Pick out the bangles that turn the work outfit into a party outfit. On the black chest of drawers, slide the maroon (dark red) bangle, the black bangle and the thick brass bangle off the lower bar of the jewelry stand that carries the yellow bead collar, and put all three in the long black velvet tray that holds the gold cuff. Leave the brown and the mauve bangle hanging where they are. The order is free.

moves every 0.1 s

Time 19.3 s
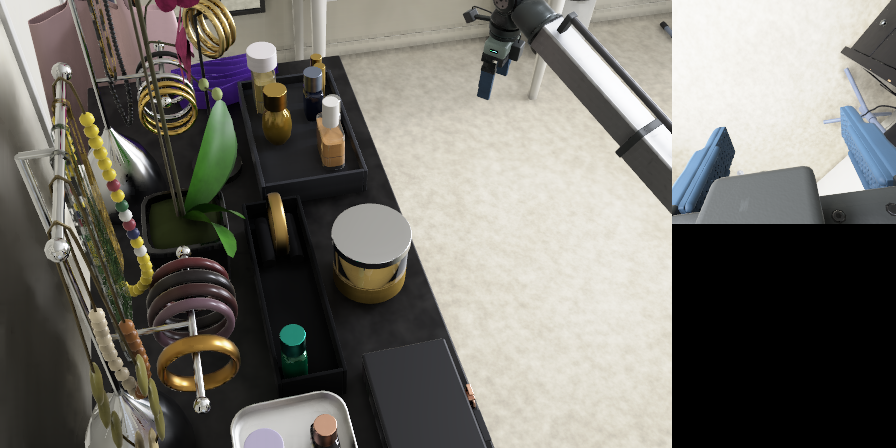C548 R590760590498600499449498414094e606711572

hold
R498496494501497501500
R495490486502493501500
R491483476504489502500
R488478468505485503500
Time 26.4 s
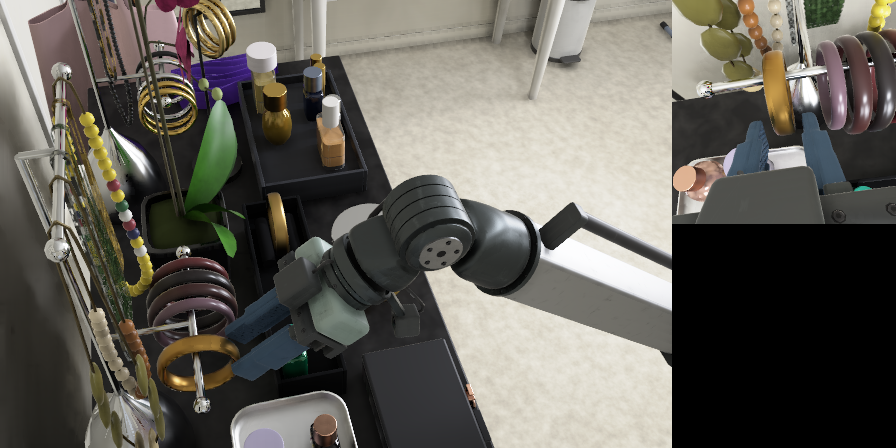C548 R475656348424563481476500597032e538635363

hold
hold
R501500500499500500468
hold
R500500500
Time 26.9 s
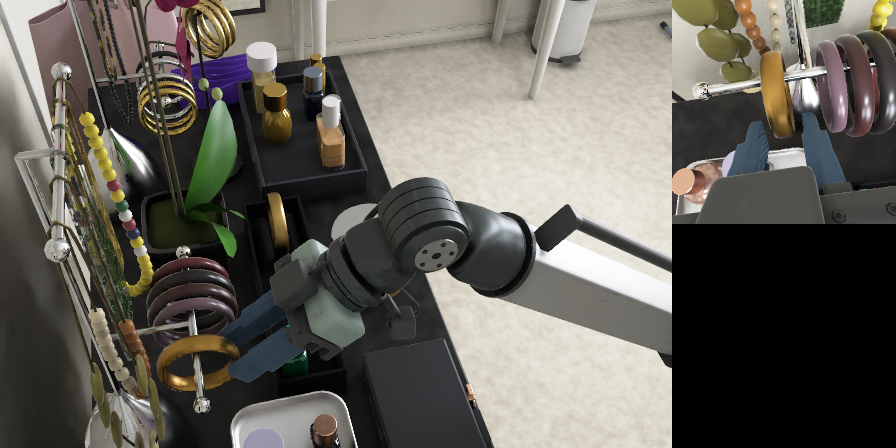C548 R475657348424562481476501597029e538636363

hold
hold
hold
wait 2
R504496500
R509491499
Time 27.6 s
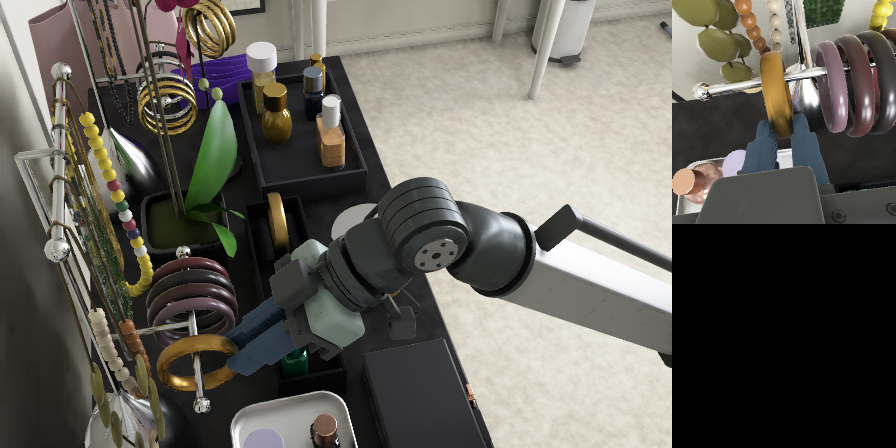C548 R475656348424562481476501597017e538635363

R510488491501500500500
R507490481
R506494471
R507498467
R509500464500501500500
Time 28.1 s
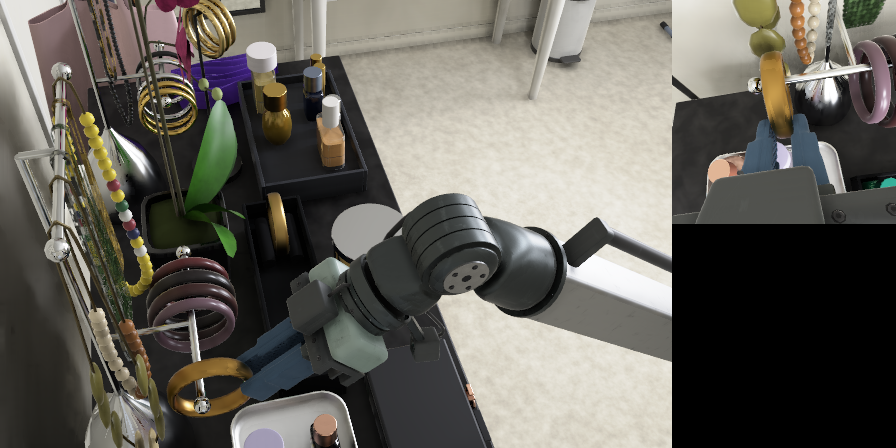C548 R479652339424563481476500597017e542631353

R512500467499502499500
R525501478495505498500
R537501494491508497500
R543501506488510497500
R540502512487512496500
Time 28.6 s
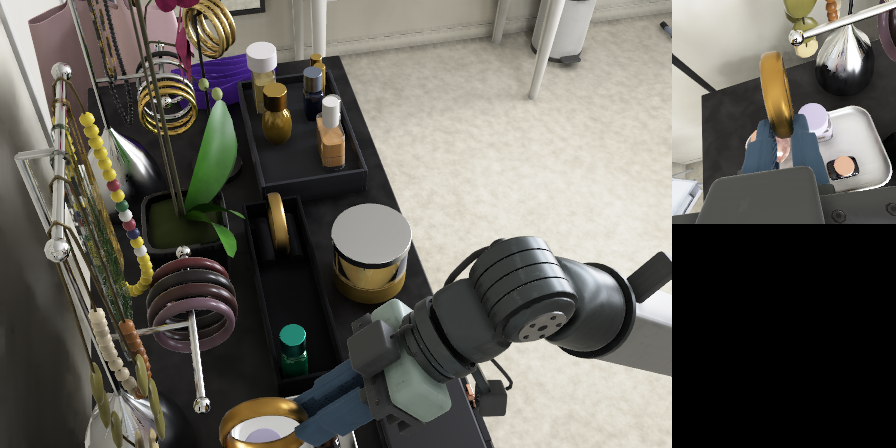C548 R495652328425564483487512598017e556632345

R531503518488512496500
R521504524487512496500
R509504531487512496500
R500504536487512495500
R495505540487513495500
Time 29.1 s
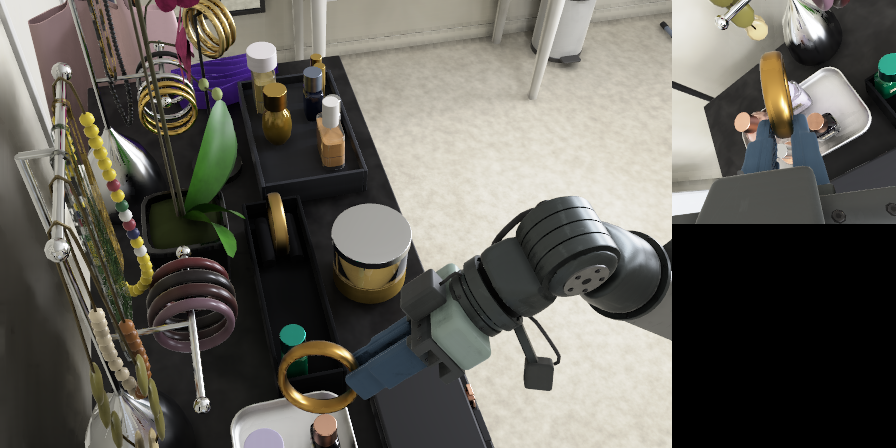C548 R504654340426565484509533594017e565633357

R492506543487513496500
R491506543488513496500
R491505542488512496500
R492505541487512496500
R492506541487513496500
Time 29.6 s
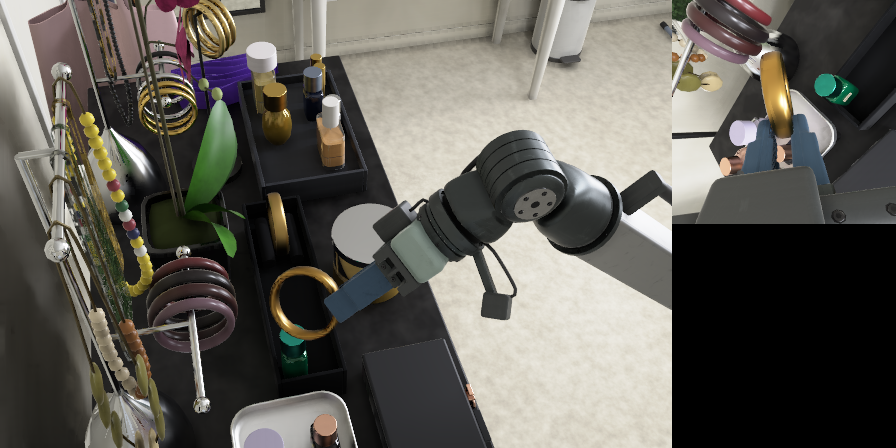C548 R500657365428568485535554577017e560635377

R492507538488513496500
R493510534487512496500
R494515527487512496500
R494520520487512496500
R495525514487513496500
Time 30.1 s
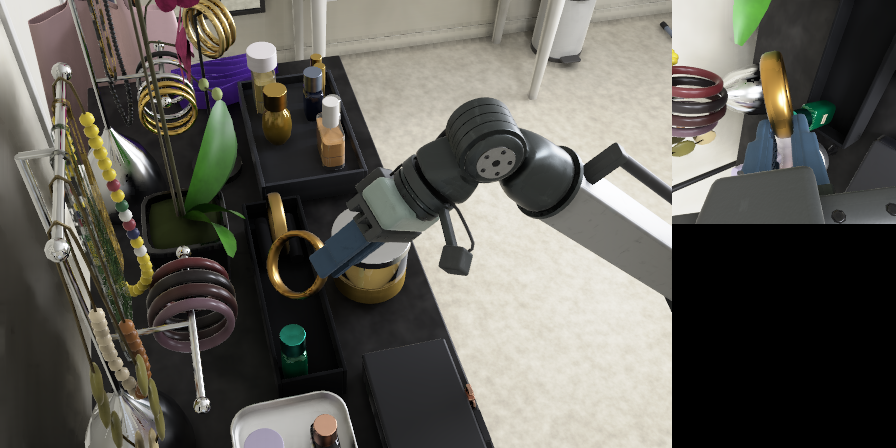C548 R496663380430570485553565554017e555640392

R496528508487513496500
R496530503488512496500
R496531501488512496500
R497528500489510496500
R498521500492508497500
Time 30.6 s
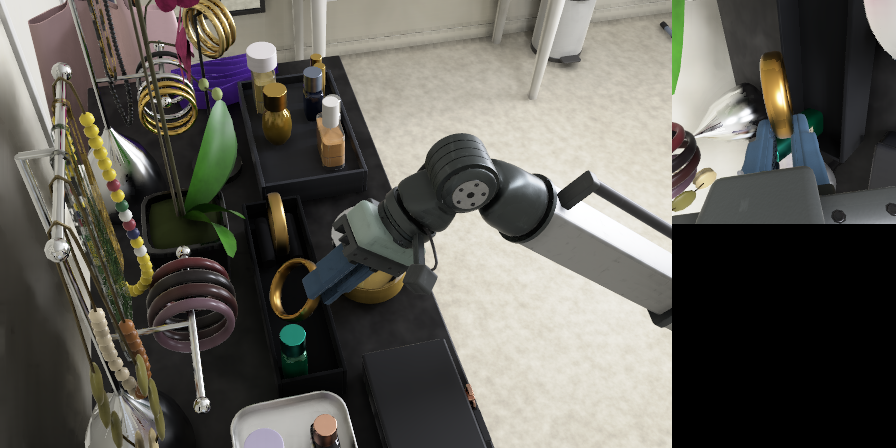C548 R494678384432571484567570524017e553653394

R499511501
R500504500499501500500
R500500500499500500500
hold
R500501500
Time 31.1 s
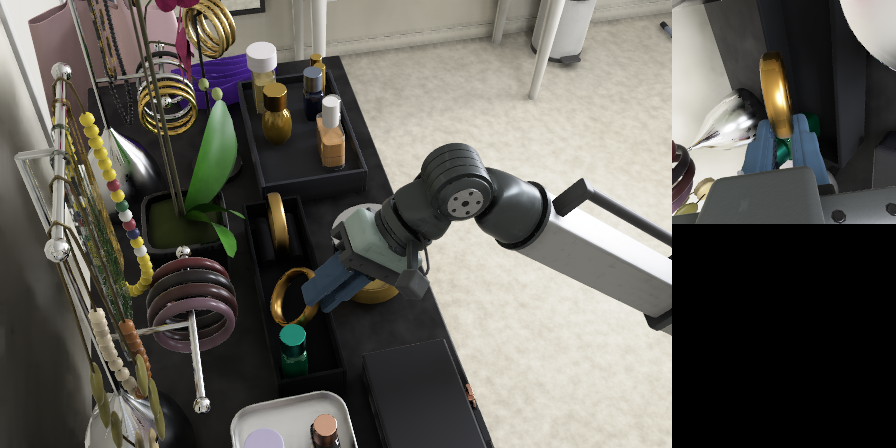C548 R493683384432572484570570517017e552656395

R499507499
R497512498
R497514497
R498513497500501500514
R498508498500501500509
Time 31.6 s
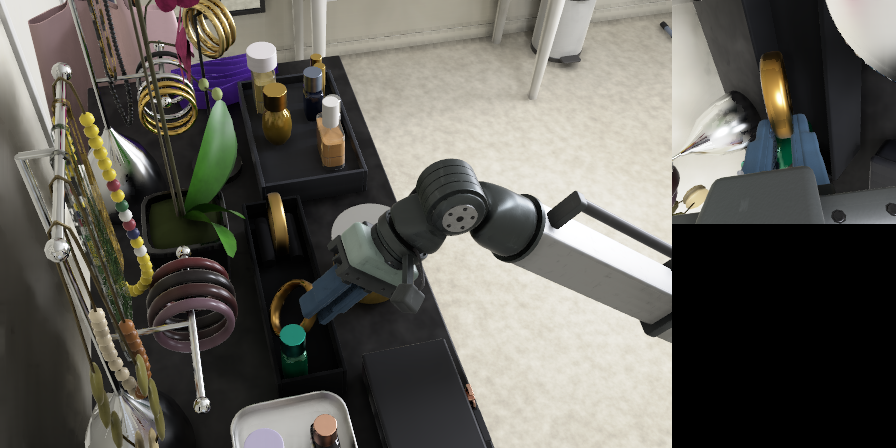C548 R493688383432572484570569517017e552661393

hold
hold
R500501501
hold
R500500500
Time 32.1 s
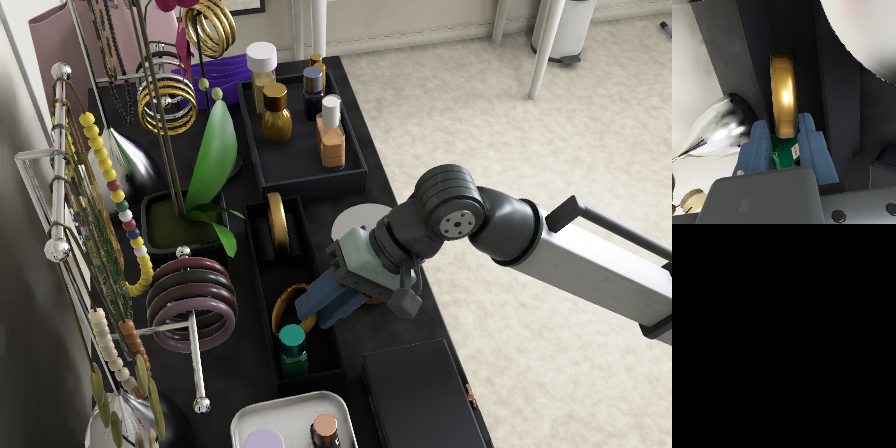C548 R492689383432572484570569516026e552662393

hold
hold
hold
hold
R508499502
R516497504
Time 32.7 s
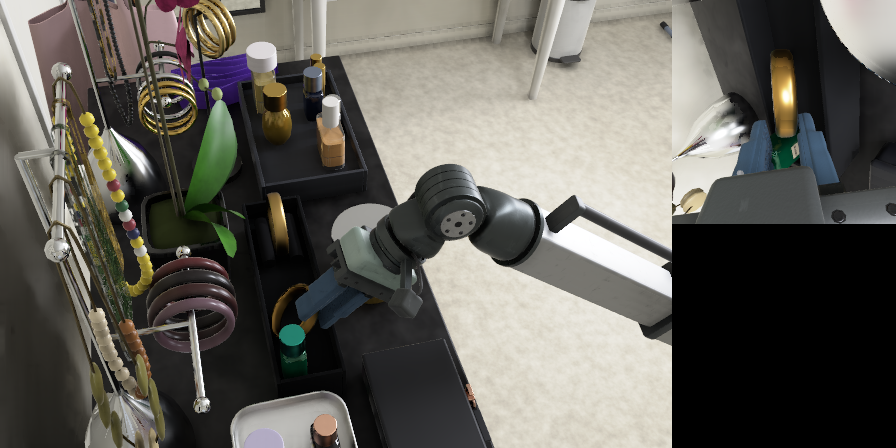C548 R492689382432572484570569516026e552662393

R520494505501499500500
R518491504503497501500
R513484502507493502500
R508477500511489503500
R504474498513488504500
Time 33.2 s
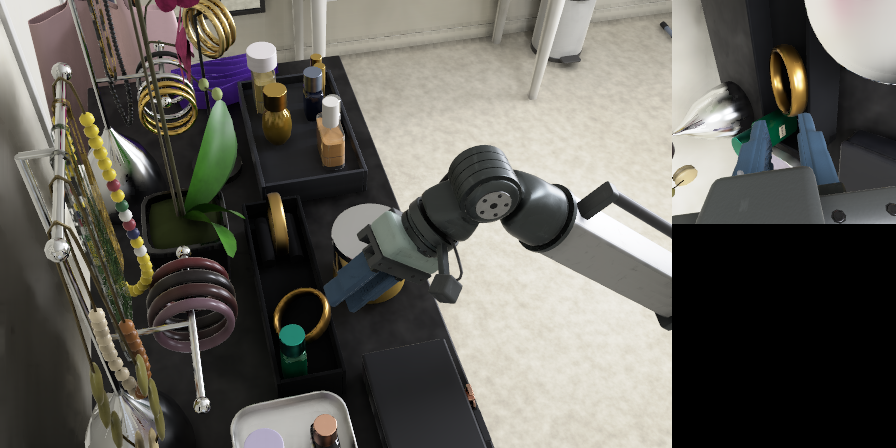C548 R501682384432572485566569529026e560656395

R502474498514487505496
R499478498513487504500
R496480498513487504500
R493481496514487505500
R492483496514487505500
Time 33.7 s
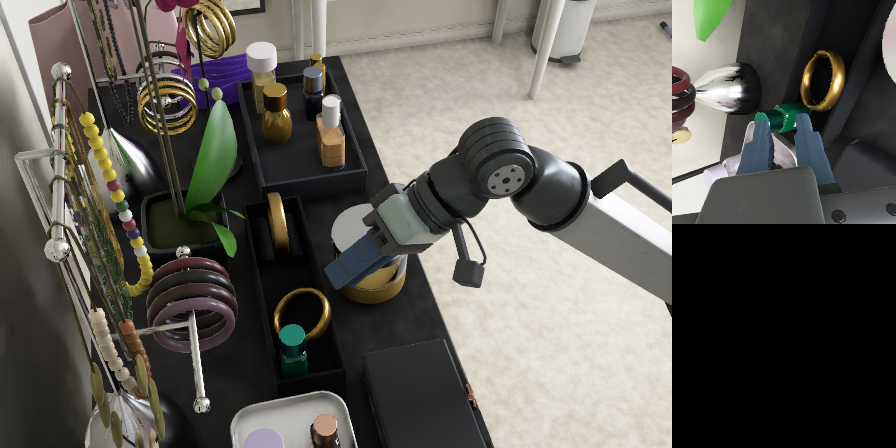C548 R500670383429569486549563560022e560646393

R490485495514487504500
R488487495513487504500
R487488495513487505500
R488488495514487505500
R488487494514487504500
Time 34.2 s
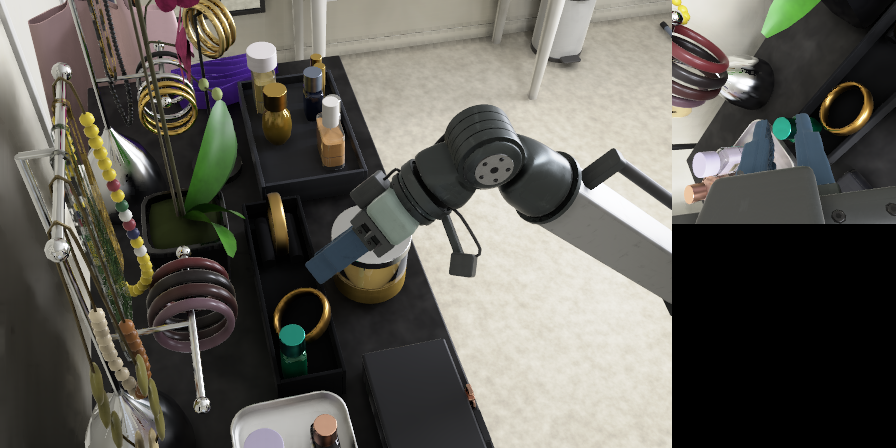C548 R494663380427567486527547584022e555640390

R487487494513487504500
R487488495513487505500
R486489494514487505500
R485489494514487504500
R483489494513487504500
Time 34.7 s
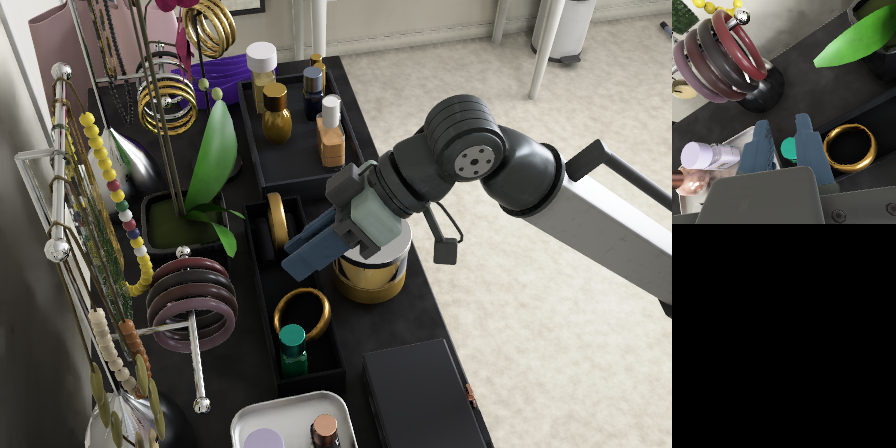C548 R488657377426565485504527596022e549635388

R481490493513487504500
R480491492513487505500
R481492493512488504500
R484493495510491503500
R490496496506495502500
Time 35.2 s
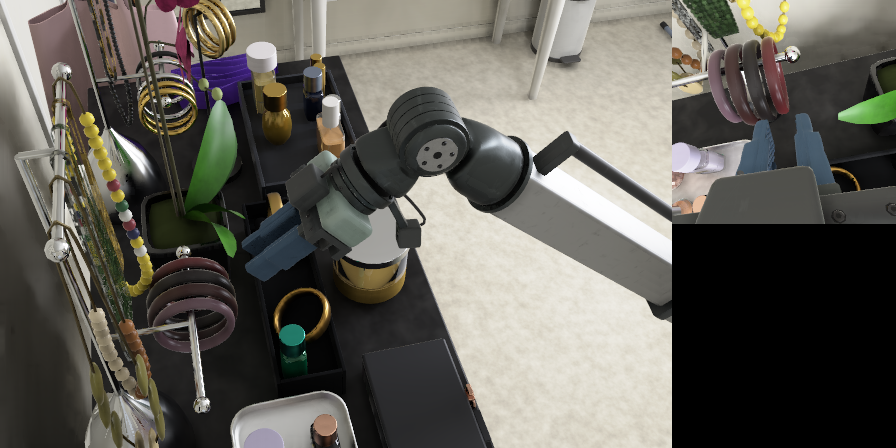C548 R478652374425563482480504598022e540631386

R497499498502498501500
R500500500
hold
R499500500
R496503499
R491507498
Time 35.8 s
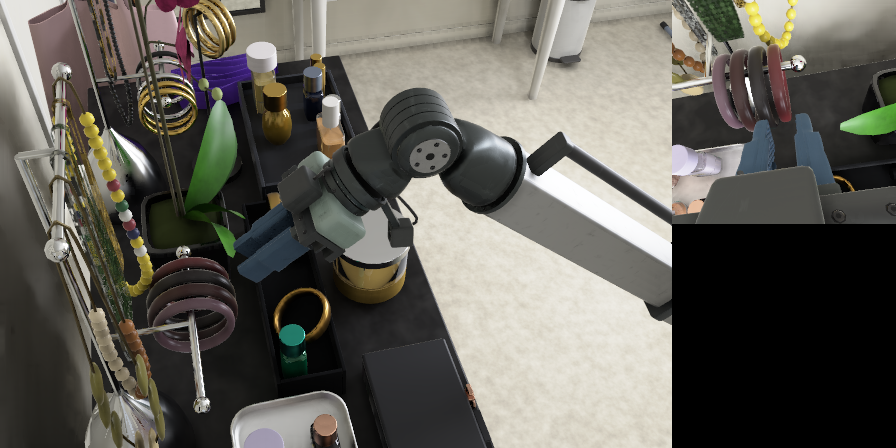C548 R475652373424563482477500597022e538631385

R489509498
R489509498
R490508498500500501500
R490507498
R494504499
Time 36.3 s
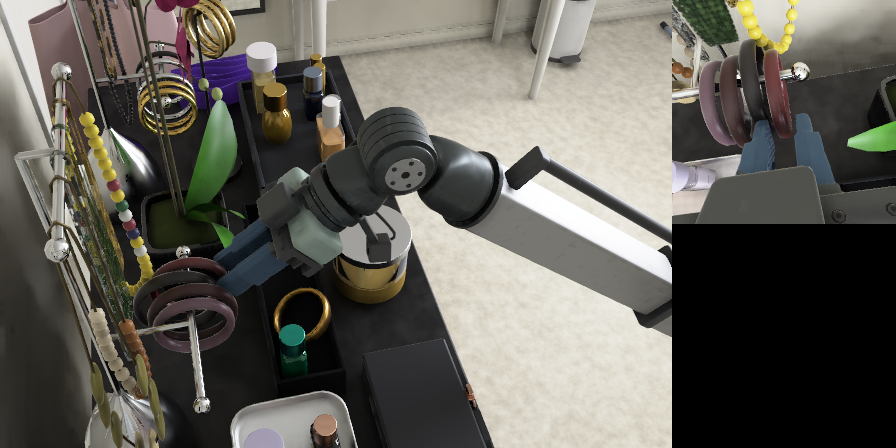C548 R470656372424562482477500597022e533635384

hold
hold
R500500500500500500478
hold
hold
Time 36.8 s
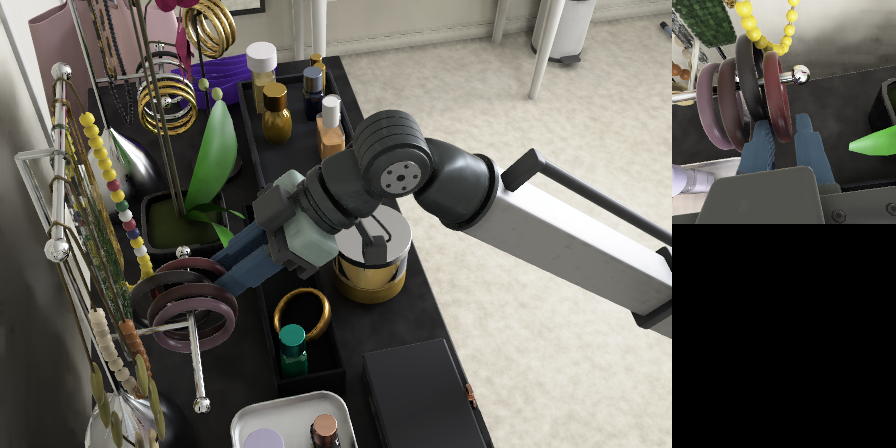C548 R469657372424562482477500597019e533636384

hold
hold
hold
hold
hold
R505497501
